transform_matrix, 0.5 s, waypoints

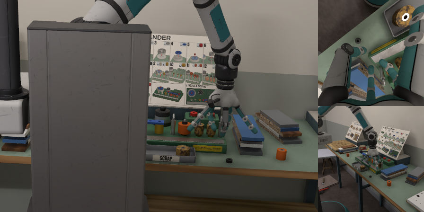R 363 -442 65, 0 0 -100, 100 -7 0, 47, tips 0 -31 147, 112 -36 130, 18 25 147, -18 25 147, -109 -36 133. Base. Camera -1178 -19 646, 94 -12 -31, -11 -99 5
matrix: 0.069 0.998 -0.002 0.363 0.998 -0.069 -0.005 -0.442 -0.005 -0.001 -1.000 0.065; gripper: 0.047; thumb: 0.000 -0.031 0.147; index: 0.112 -0.036 0.130; middle: 0.018 0.025 0.147; ring: -0.018 0.025 0.147; little: -0.109 -0.036 0.133
base: 0.000 0.000 0.000

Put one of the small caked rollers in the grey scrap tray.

matrix: 0.112 0.994 -0.001 0.457 0.994 -0.112 -0.001 -0.394 -0.001 -0.001 -1.000 0.087; gripper: 0.046; index: 0.113 -0.036 0.129; middle: 0.019 0.025 0.147; ring: -0.018 0.026 0.147; little: -0.112 -0.037 0.130
